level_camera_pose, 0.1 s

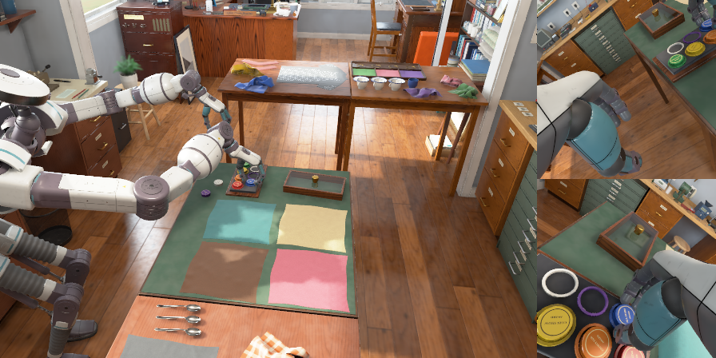R -78 1002 1529, 0 100 0, 99 0 -15, 34, tips 21 31 154, 30 86 155, 6 84 153. L -259 924 1884, 0 100 1, -99 0 15, 54, tips 22 -21 154, 30 -95 155, 6 -96 154. Base. Camera 1849, 0 55 84, 100 0 0
R480751632500600500599500485034t500500500i500500500m500500500 L435731721500600501401500515054t500500500i500500500m500500500 B500500500

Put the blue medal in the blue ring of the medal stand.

R481751632500600500599500485045t500494500i500506500m500508501 L435731721500600501401500515055
